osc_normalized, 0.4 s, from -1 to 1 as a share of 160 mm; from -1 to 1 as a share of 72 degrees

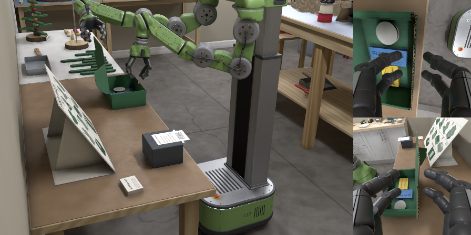R 668 -159 1109, 0 93 -37, 100 -3 -8, 40, tips 19 -28 147, 18 28 146, -18 28 146, -18 -28 147. L 509 -48 933, 17 0 -99, -98 4 -17, 34, tips 18 25 147, 18 -25 147, -18 -25 146, -18 25 146. Base. Camera 1068 1708 1574, -36 -83 -42, -92 40 1

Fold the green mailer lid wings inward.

[0.035, -0.001, 0.005, 0.000, 0.000, 0.000, 0.36, 0.000, 0.000, 0.000, 0.000, 0.000, 0.000, 0.000, 0.000, 0.000, 0.000, 0.000, 0.000, -0.002, 0.002, 0.001, 0.000, 0.000, 0.000, 0.45, 0.000, 0.000, 0.000, 0.000, 0.000, 0.000, 0.000, 0.000, 0.000, 0.000, 0.000, 0.000, 0.000, 0.000, 0.000]
